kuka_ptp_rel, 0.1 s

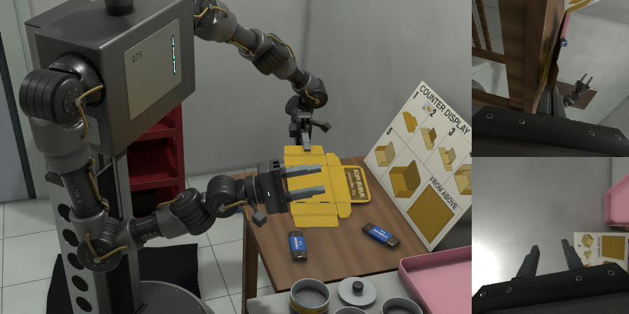R joints 5 1 -27 118 -2 -20 89, 554 -20 321, 85 47 22, 24 3 -97, 44. L joints 19 54 -56 33 -81 88 53, 342 474 33, 50 -86 -11, 6 -9 99, 1. Torso joints 804. Camera 910 -1063 1142, -38 72 -57, 88 47 1

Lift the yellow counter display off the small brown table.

R: PTP_REL {A1 -0.06, A2 0.05, A3 0.01, A4 -0.25, A5 0.00, A6 0.31, A7 0.02}
L: PTP_REL {A1 -3.43, A2 1.42, A3 6.53, A4 4.02, A5 -0.24, A6 -1.38, A7 1.48}
L: GRIP(0.0)
SET_torso({t1 1.5})
